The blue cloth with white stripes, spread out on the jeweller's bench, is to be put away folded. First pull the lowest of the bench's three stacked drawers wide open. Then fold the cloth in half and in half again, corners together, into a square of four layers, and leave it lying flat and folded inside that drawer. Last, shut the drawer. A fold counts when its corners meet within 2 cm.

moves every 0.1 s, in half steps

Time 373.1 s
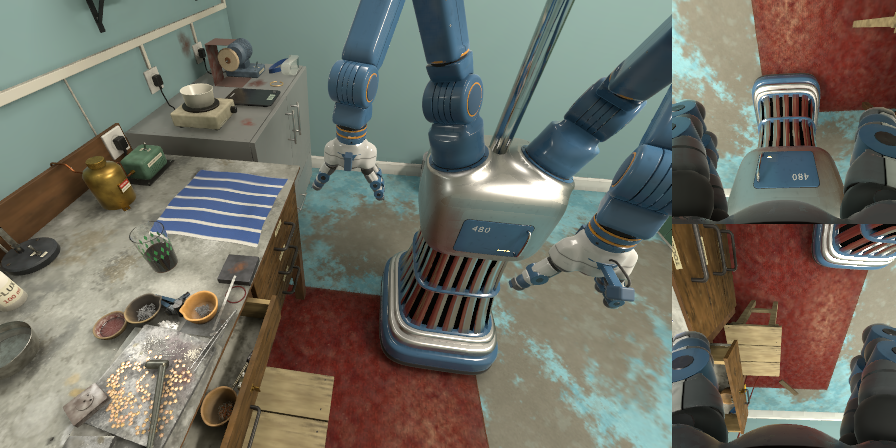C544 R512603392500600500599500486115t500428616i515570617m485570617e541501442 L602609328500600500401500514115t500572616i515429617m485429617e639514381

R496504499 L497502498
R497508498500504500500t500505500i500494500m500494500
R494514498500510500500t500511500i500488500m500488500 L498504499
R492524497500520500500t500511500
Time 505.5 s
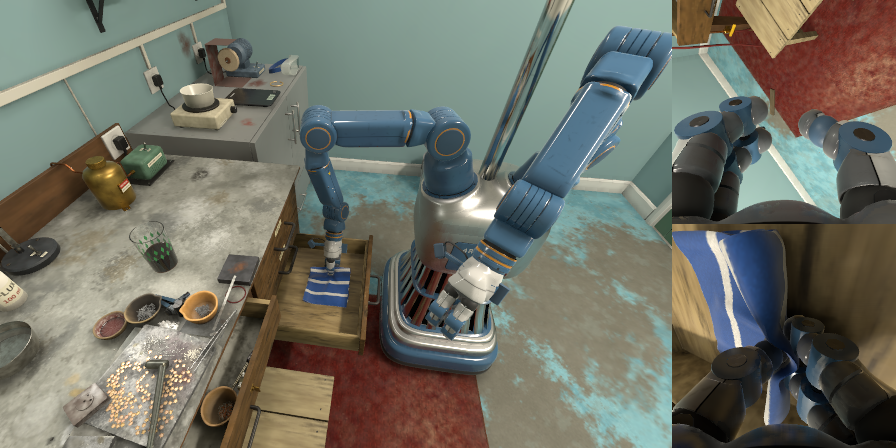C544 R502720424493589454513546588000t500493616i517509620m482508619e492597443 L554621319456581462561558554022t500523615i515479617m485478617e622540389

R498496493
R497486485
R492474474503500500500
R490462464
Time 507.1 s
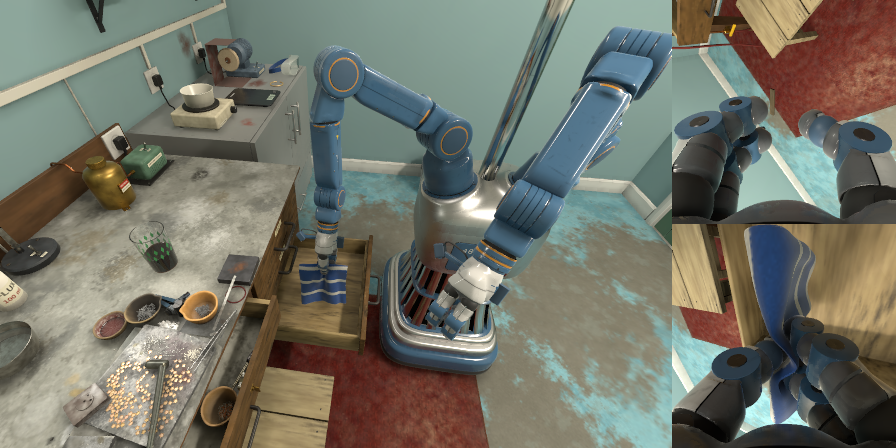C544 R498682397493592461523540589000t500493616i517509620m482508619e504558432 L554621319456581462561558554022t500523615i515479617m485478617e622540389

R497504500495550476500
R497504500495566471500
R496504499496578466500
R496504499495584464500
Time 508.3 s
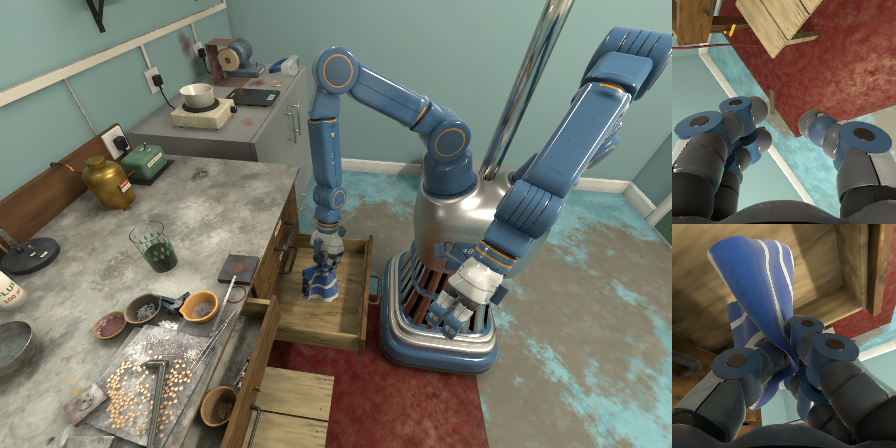C544 R498682397494592460577479440000t500494616i517509620m482508619e502560441 L554621319456582462561558554022t500523615i515479617m485478617e622540389

R497502500495592461500e508486486
R497504498495588461500e506488489
R497504500494578465500e506490492
R497504500496564472500
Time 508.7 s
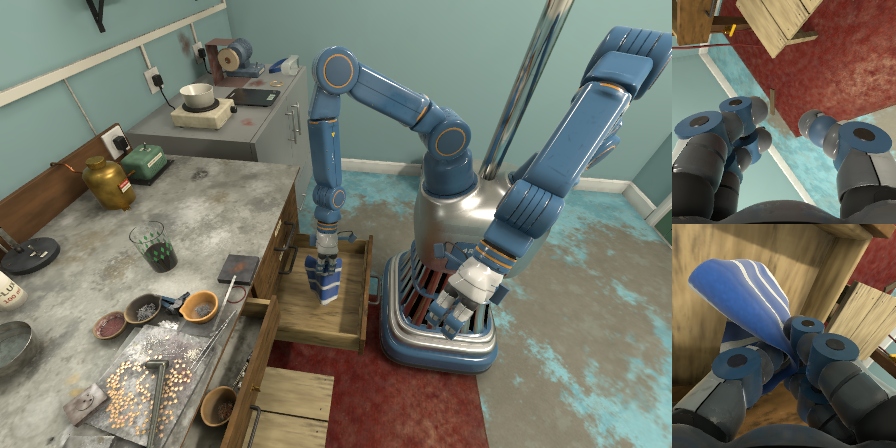C544 R497682398494592460509461408000t500494616i517509620m482508619e502560440 L554621319456581462561558554022t500523615i515479617m485478617e622540389

R498502499496548479500
R496502499498532486500
R497504500499516492500
hold
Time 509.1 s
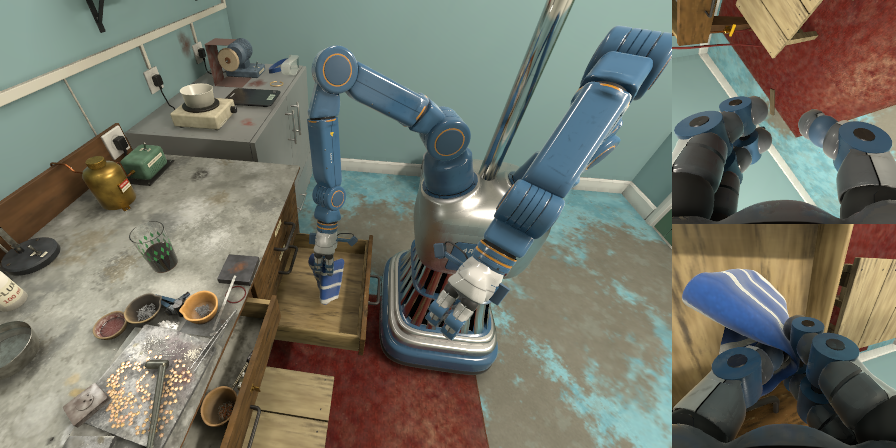C544 R497682397494592460486460409000t500494616i517509620m482508619e501560442 L554621319456581462561558554022t500523615i515479617m485478617e622540389

R498504499500500500500
hold
hold
hold
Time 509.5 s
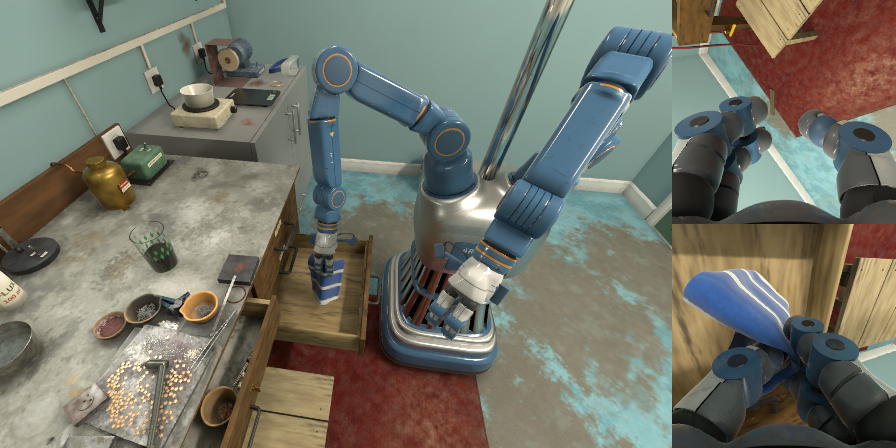C544 R498682397494592460486460409000t500494616i517509620m482508619e501560442 L554621319456581462561558554022t500523615i515479617m485478617e622540389

hold
hold
hold
hold
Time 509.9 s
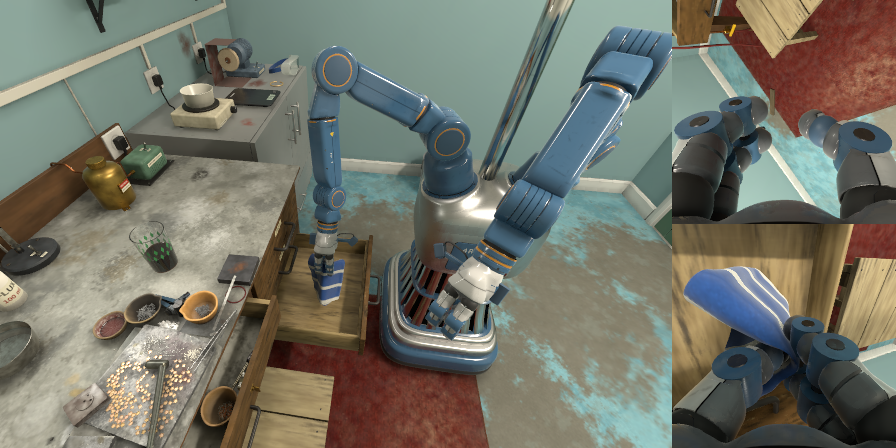C544 R498682397494592460487460409000t500494616i517509620m482508619e501560442 L554621319456581462561558554022t500523615i515479617m485478617e622540389

hold
hold
hold
hold
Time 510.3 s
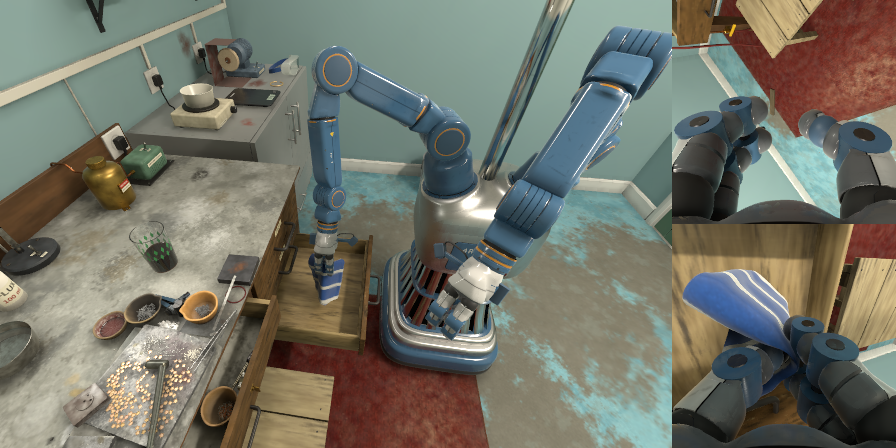C544 R498682397494592460487460409000t500494616i517509620m482508619e501560442 L554621319456581462561558554022t500523615i515479617m485478617e622540389

hold
hold
R496512502
R498524503497500500500
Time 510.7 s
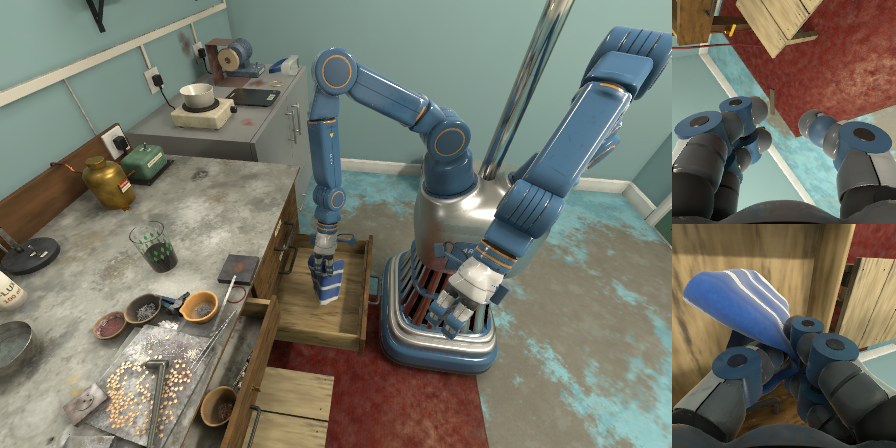C544 R497684398494591460487459410000t500494616i517509620m482508619e501561442 L554621319456581462561558554022t500523615i515479617m485478617e622540389

R500538507493500500500
R500546513492500501500
R500546520490500503500
R502542527490500503500
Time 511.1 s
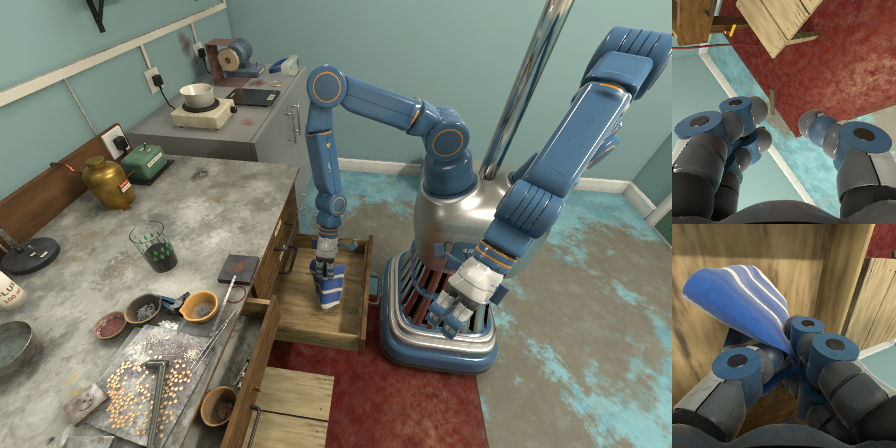C544 R498693401492588454487453412000t500494616i517509620m482508619e497571447 L554621319456581462561558554022t500523615i515479617m485478617e622540389

R503540532490500500500
R503540535490500500500
R503538535489500501500
R503538535489500501500
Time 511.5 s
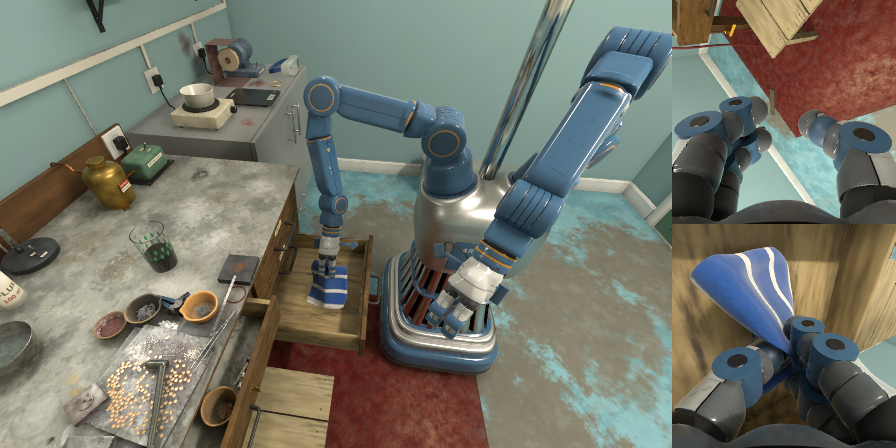C544 R499700408492585448488447416000t500494616i517509620m482508619e495582459 L554621319456581462561558554022t500523615i515479617m485478617e622540389

R502540534492500501500
R502540534494500501500
R503540532496500499500
R504542531497500500500
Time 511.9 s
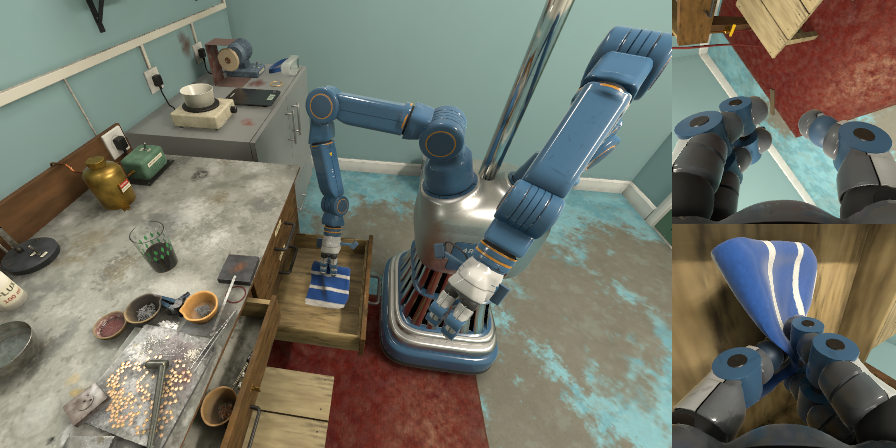C544 R500709417491582443488443419000t500494616i517509620m482508619e496592469 L554621319456581462561558554022t500523615i515479617m485478617e622540389

R504540528
R501536526
R499534522503502500500
R499532517504500498500
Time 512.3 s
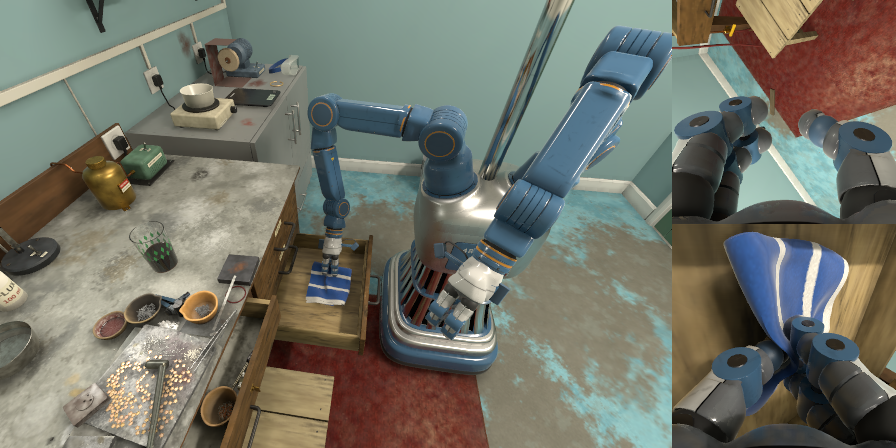C544 R501717422491582444488443419000t500494616i517509620m482508619e497599473 L554621319456581462561558554022t500523615i515479617m485478617e622540389

R499526512504500498500
R500518510
hold
hold
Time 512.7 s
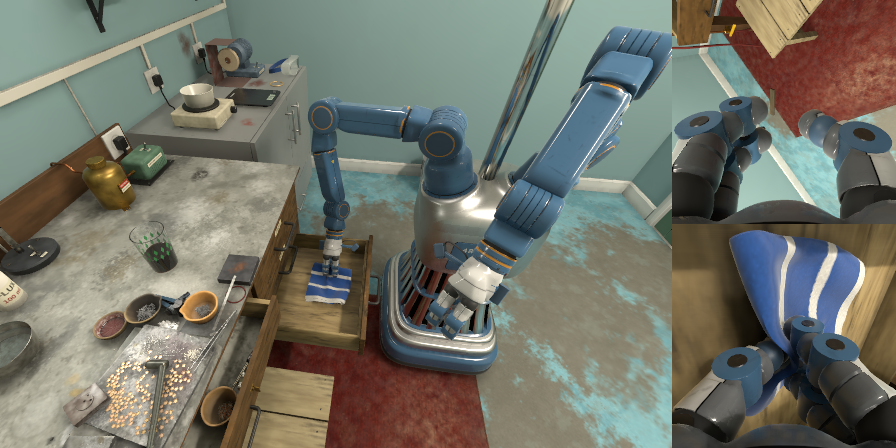C544 R501719424491583445487444418000t500494616i517509620m482508619e497601474 L554621319456581462561558554022t500523615i515479617m485478617e622540389

R497504500
hold
R497502498
R496494495503500500500
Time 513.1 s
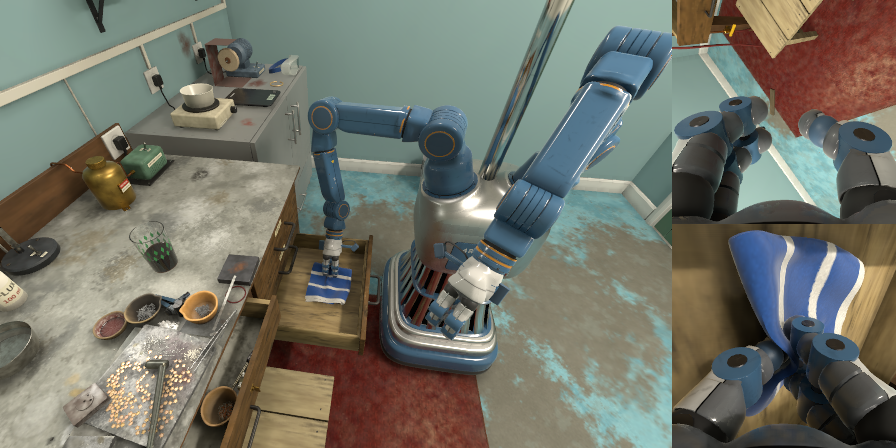C544 R501719423491583445487444418000t500494616i517509620m482508619e497601474 L554621319456581462561558554022t500523615i515479617m485478617e622540389

R496486489508500499500
R494470478512500497500
R493456467515500497500
R492446461520500497500
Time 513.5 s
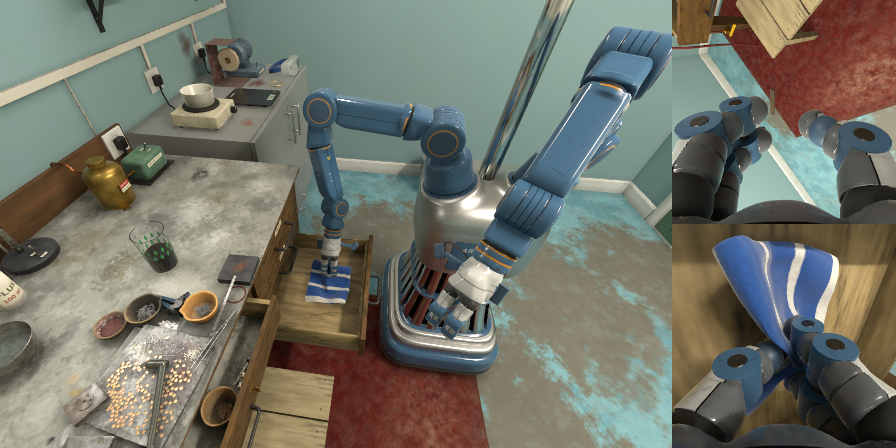C544 R501710418493589454486453413000t500494616i517509620m482508619e494591463 L554621319456581462561558554022t500523615i515479617m485478617e622540389

R490438454524500495500
R490436450526500495500
R490436447526500495500e535398366
R490436444526500495500e551402368
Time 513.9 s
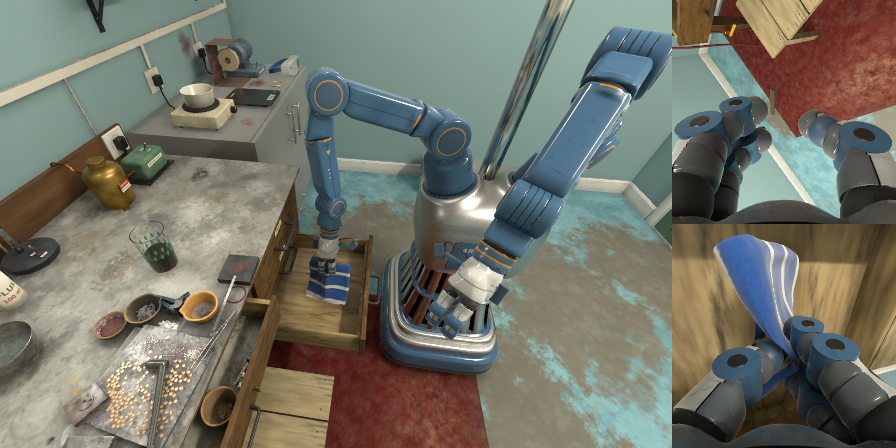C544 R499695407496596472485472405000t500494616i517509620m482508619e497571437 L554621319456581462561558554022t500523615i515479617m485478617e622540389

R489438441528500496500e562414386
R488448440526500495500e563430405
R486458436524500495500e557452415
R484476429522500497500e549474419
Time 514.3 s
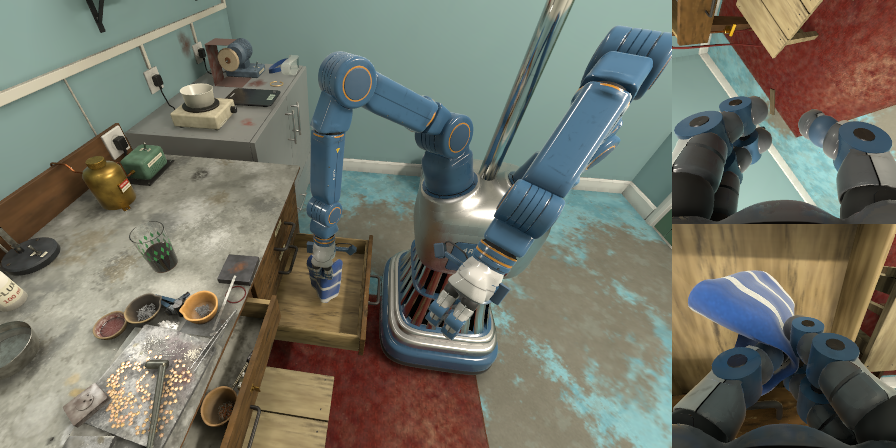C544 R497684393498599490485490402000t500494616i517509620m482508619e508557418 L554621319456581462561558554022t500523615i515479617m485478617e622540389

R487494425521500496500
R488504427520498497500
R487508432517498498500
R489508449511500499500
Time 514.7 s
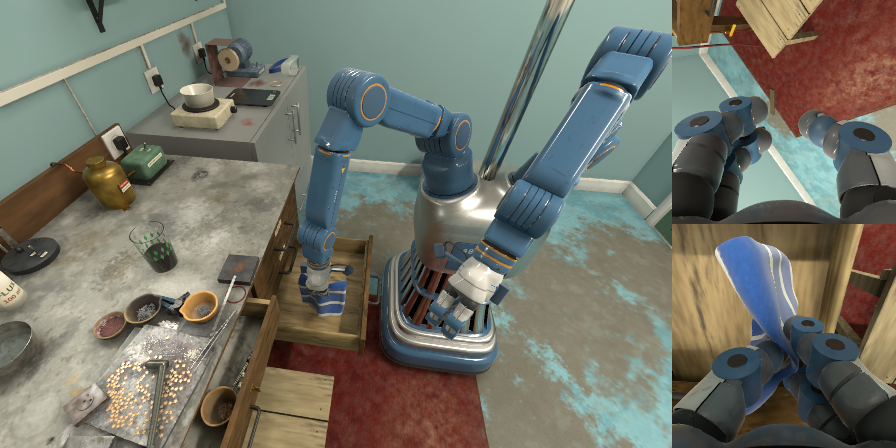C544 R495683379501600503485503401000t500494616i517509620m482507619e513561403 L554621319456581462561558554022t500523615i515479617m485478617e622540389

R492508468507500500500
R495506484
hold
hold
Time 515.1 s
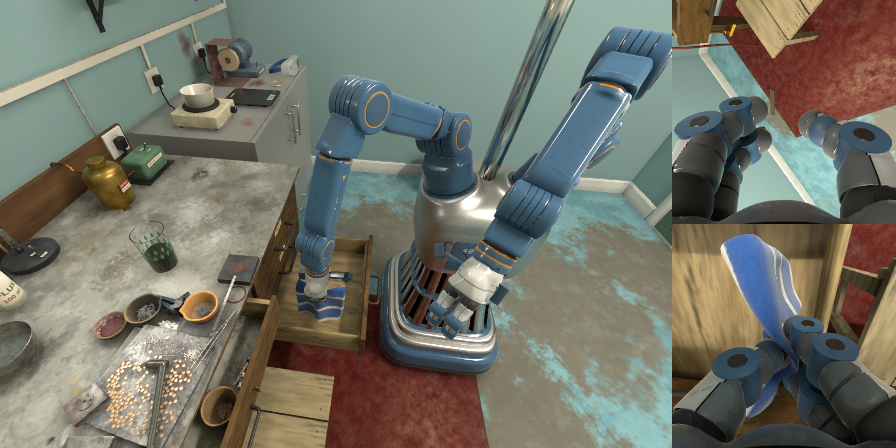C544 R494684375500600506485506401000t500494616i517509620m482507619e514563400 L554621319456581462561558554022t500523615i515479617m485478617e622540389

hold
hold
hold
hold
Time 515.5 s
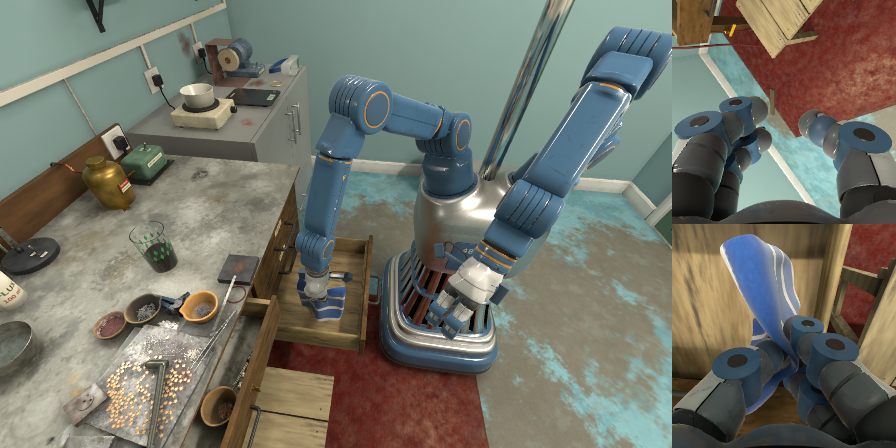C544 R494684375500600506485506401000t500494616i517509620m482507619e514563400 L554621319456581462561558554022t500523615i515479617m485478617e622540389

hold
hold
hold
hold
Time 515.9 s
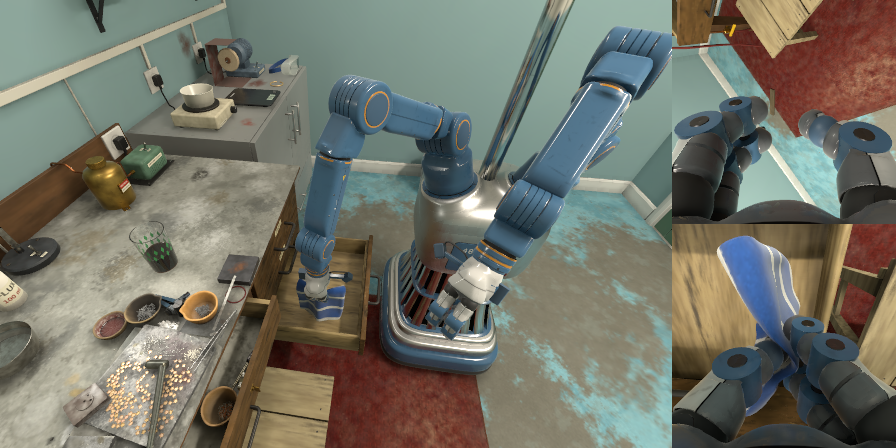C544 R494684375500600506485506401000t500494616i517509620m482507619e514563400 L554621319456581462561558554022t500523615i515479617m485478617e622540389

hold
hold
hold
hold
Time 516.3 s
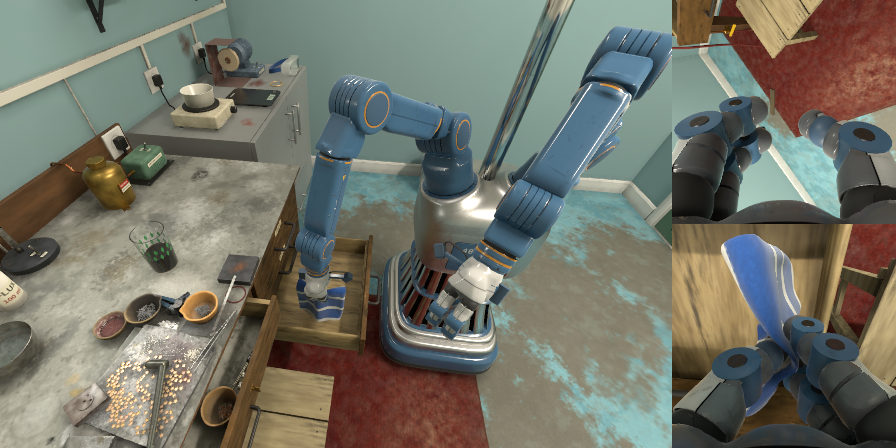C544 R494684375500600506485506401000t500494616i517509620m482507619e514563400 L554621319456581462561558554022t500523615i515479617m485478617e622540389

R499514502
R499526504498500499500
R499534514497500500500
R502538527494500501500
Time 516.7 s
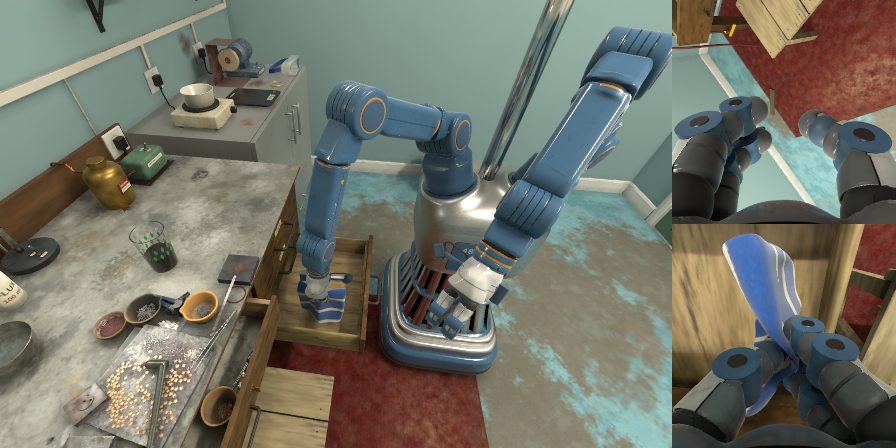C544 R494689378500600504485504401000t500494616i517509620m482507619e513566400 L554621319456581462561558554022t500523615i515479617m485478617e622540389

R505532539
R505524549494500501500
R505522552494500501500
R505522552494500501500
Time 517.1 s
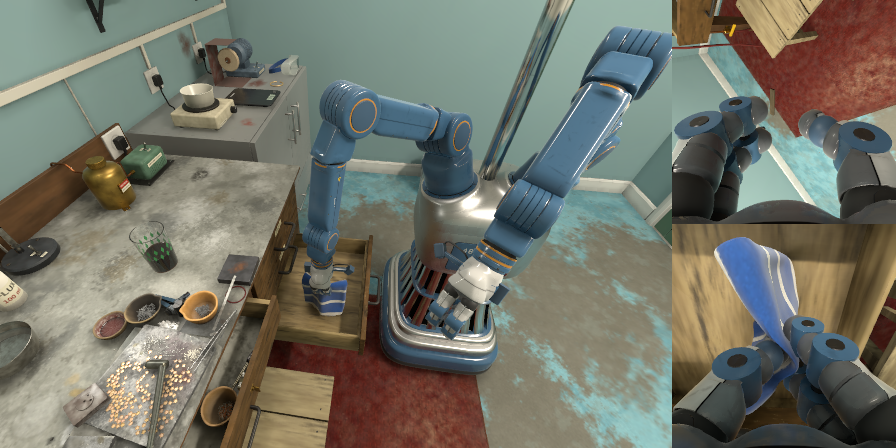C544 R496694388500600500485500401000t500494616i517509620m482507619e510567404 L554621319456581462561558554022t500523615i515479617m485478617e622540389

R505522552494500501500
R507522553496500499500
R507524553494500501500
R505528552492500501500
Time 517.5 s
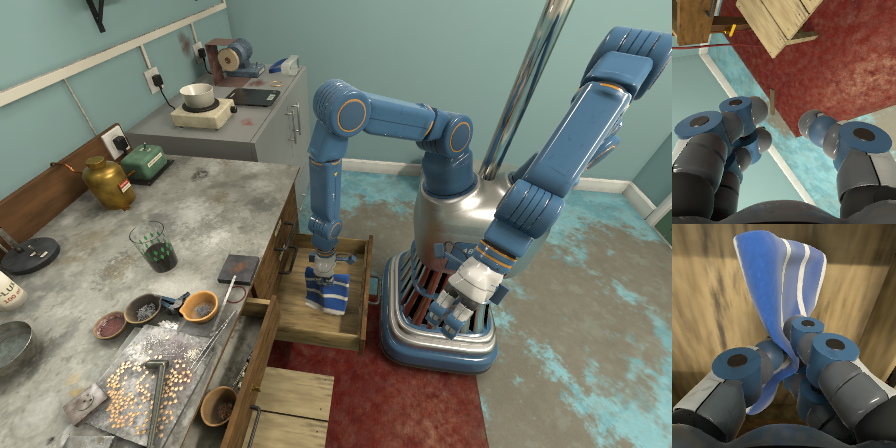C544 R498698399499600496485495401000t500494616i517509620m482507619e505569410 L554621319456581462561558554022t500523615i515479617m485478617e622540389

R505532549489500501500
R505534546484500501500
R504536544482500501500
R504538544480500503500
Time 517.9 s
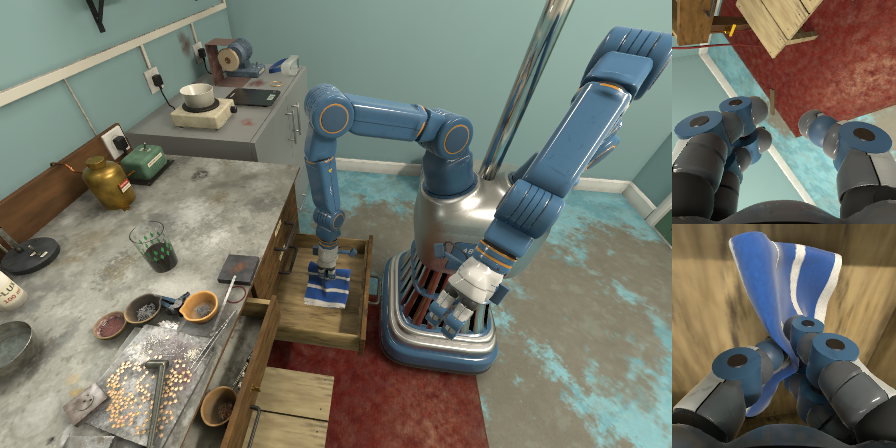C544 R499705410498599484485484402000t500494616i517509620m482507619e499575421 L554621319456581462561558554022t500523615i515479617m485478617e622540389

R504542541478500503500
R504542538475500503500
R503540535474500505500
R504538534474500505500
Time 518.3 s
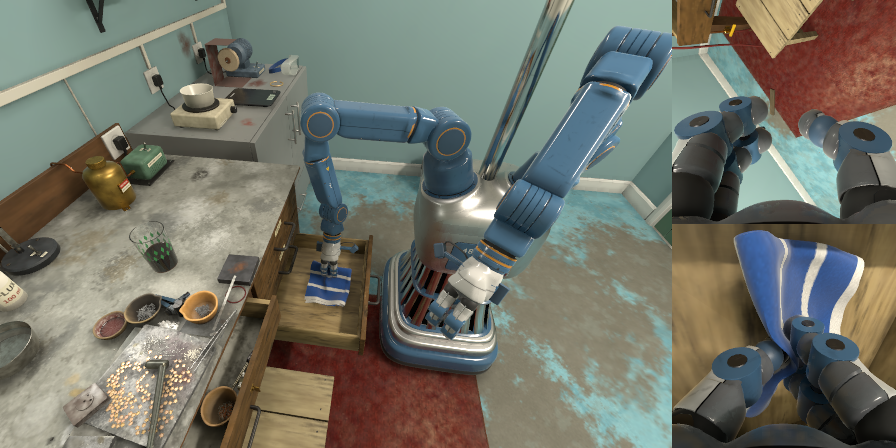C544 R501714420494593464486464408000t500494616i517509620m482508619e493587438 L554621319456581462561558554022t500523615i515479617m485478617e622540389

R503534532476500502500
R501528528479500501500
R500522523483500502500
R501516516489500501500
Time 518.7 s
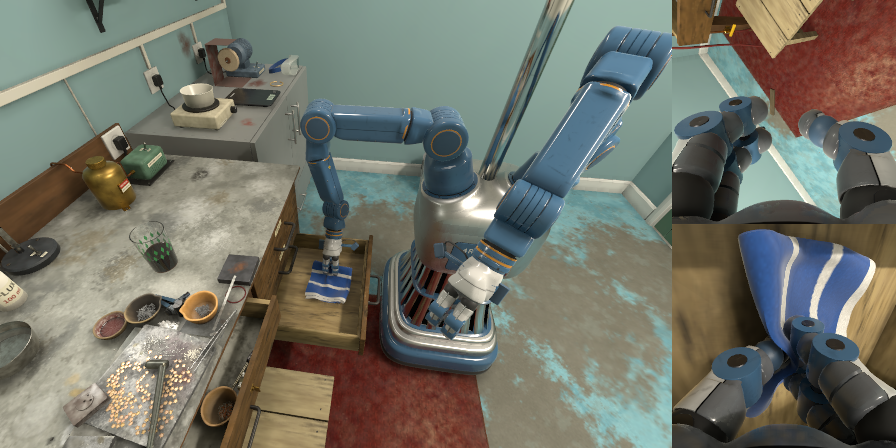C544 R502719425492587451487450414000t500494616i517509620m482508619e492597453 L554621319456581462561558554022t500523615i515479617m485478617e622540389

R500510507
hold
hold
hold
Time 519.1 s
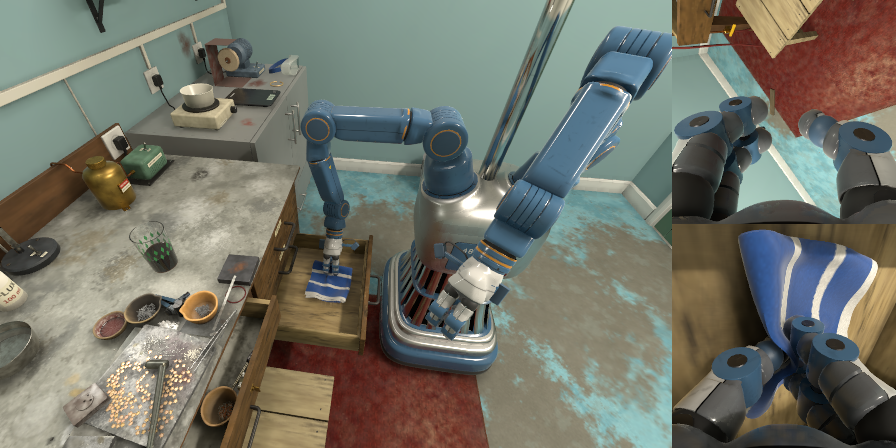C544 R502720426492586450487449415000t500494616i517509620m482508619e492598455 L554621319456581462561558554022t500523615i515479617m485478617e622540389

R496494495
R495484486503500500500
R495470474506500499500
R494456465508500499500
